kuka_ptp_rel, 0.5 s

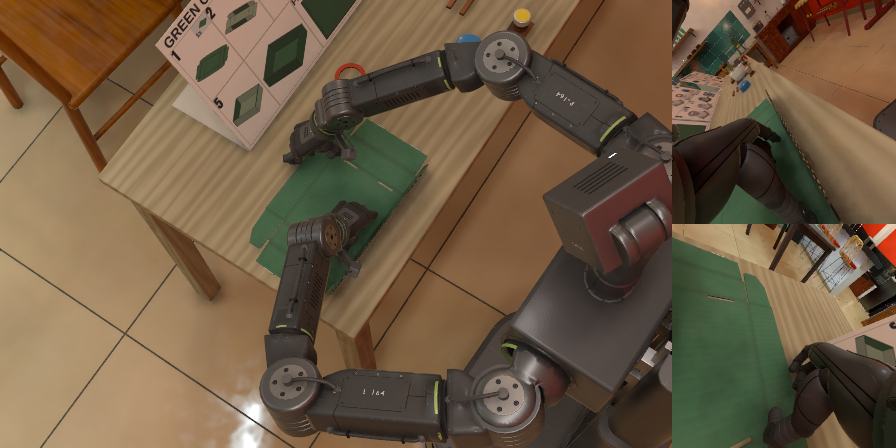R joints 82 16 -107 59 92 -43 3, 629 -47 2, -13 -12 -98, 74 65 -18, 32, tips 13 10 91, 13 71 90, 5 37 62, -8 34 55, -18 33 50. L joints 77 35 -101 95 102 -42 -41, 472 33 9, 0 0 -100, 0 100 0, 64, tips 13 13 102, 13 -91 103, 5 -37 63, -9 -34 56, -18 -33 50. Torso joints 679. Base. Camera 34 487 1709, 27 -25 -93, -81 -59 -8

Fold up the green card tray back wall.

R: PTP_REL {A1 0.89, A2 0.31, A3 0.17, A4 0.80, A5 0.12, A6 -0.70, A7 0.41}
R: GRIP(29.1)
R: SET_index({index_x -0.5, index_y -3.1, index_z 2.0})
L: PTP_REL {A1 0.04, A2 0.03, A3 -0.02, A4 0.10, A5 -0.07, A6 0.02, A7 0.10}
L: GRIP(49.4)
L: SET_thumb({thumb_x -0.9, thumb_y 0.5, thumb_z 0.0})
L: SET_index({index_x 0.8, index_y 2.7, index_z 0.3})
